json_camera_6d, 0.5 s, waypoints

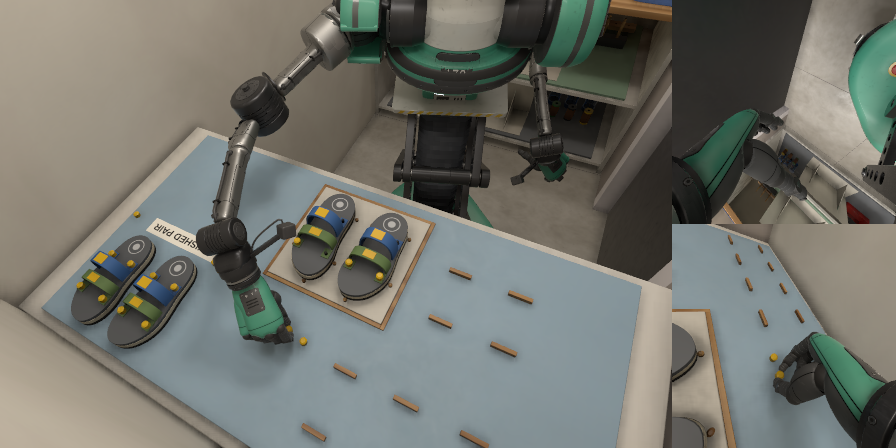R -91 195 764, 26 51 82, 28 77 -57, 4, tips 15 33 123, 16 60 124, 7 44 64, -10 42 57, -22 41 52. L 588 -174 1207, 2 -29 96, -78 -60 -17, 96, tips 15 12 123, 21 -106 124, 4 -106 125, -13 -107 122, -28 -104 102. Base. Camera 1596, -10 -57 -81
{"right": {"position": [-0.091, 0.195, 0.764], "rotation": [0.922, -0.382, -0.060, 0.282, 0.770, -0.572], "gripper": 0.004, "thumb": [0.015, 0.033, 0.123], "index": [0.016, 0.060, 0.124], "middle": [0.007, 0.044, 0.064], "ring": [-0.010, 0.042, 0.057], "little": [-0.022, 0.041, 0.052]}, "left": {"position": [0.588, -0.174, 1.207], "rotation": [-0.628, 0.741, 0.238, -0.778, -0.603, -0.173], "gripper": 0.096, "thumb": [0.015, 0.012, 0.123], "index": [0.021, -0.106, 0.124], "middle": [0.004, -0.106, 0.125], "ring": [-0.013, -0.107, 0.122], "little": [-0.028, -0.104, 0.102]}, "base": [0.000, 0.000, 0.000]}

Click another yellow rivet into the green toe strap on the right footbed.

{"right": {"position": [-0.091, 0.191, 0.758], "rotation": [0.922, -0.382, -0.059, 0.282, 0.770, -0.572], "gripper": 0.001, "thumb": [0.015, 0.034, 0.123], "index": [0.016, 0.057, 0.124], "middle": [0.007, 0.044, 0.068], "ring": [-0.010, 0.041, 0.059], "little": [-0.021, 0.040, 0.054]}, "left": {"position": [0.588, -0.174, 1.208], "rotation": [-0.628, 0.741, 0.238, -0.778, -0.603, -0.173], "gripper": 0.096, "thumb": [0.015, 0.012, 0.123], "index": [0.021, -0.106, 0.124], "middle": [0.004, -0.106, 0.125], "ring": [-0.013, -0.107, 0.122], "little": [-0.028, -0.104, 0.102]}, "base": [0.000, 0.000, -0.001]}
